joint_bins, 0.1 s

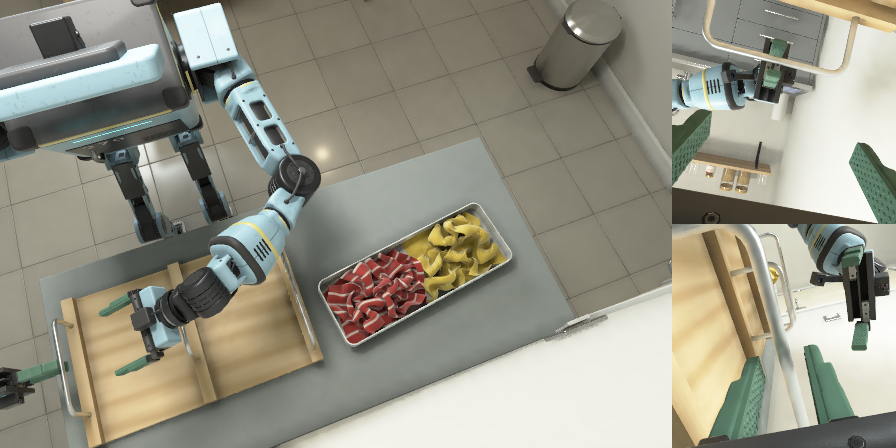R joints 111 51 -107 66 10 77 -20, 578 -244 118, -1 100 -1, 1 1 100, 32. L joints 107 18 -68 77 117 -49 139, 589 -95 213, 5 -93 -37, 100 6 0, 108. Torso joints 410. Base. Camera 840 216 1205, -32 15 -94, 34 94 4

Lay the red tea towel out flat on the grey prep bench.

127 129 129 122 127 134 129 74 128 128 128 128 128 128 128 250 128 128 128 128
